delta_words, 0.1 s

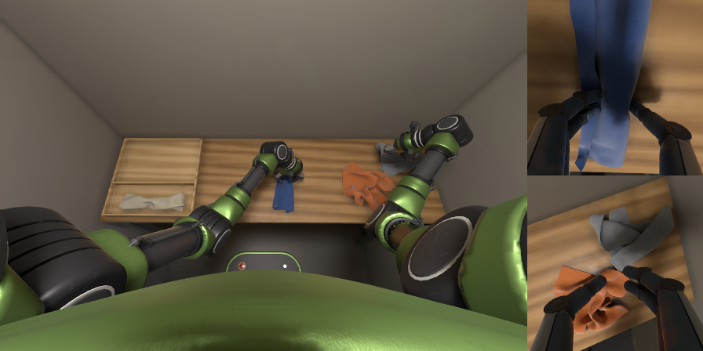R 517 774 430, 17 98 13, 95 -13 -27, 23, tips 0 -21 146, 12 19 147, -12 19 147. L 104 899 382, -1 100 -1, 100 0 -7, 36, tips 0 26 146, 12 -27 147, -12 -27 147. Base. Head 0 66. Camera 918, 0 91 41, 100 0 0

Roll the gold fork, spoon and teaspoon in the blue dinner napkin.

R tipaway 0 close 1t500499500i500500500m500500500 L right 0 close 10t500494500i500505500m500505500 B500500500 E500500
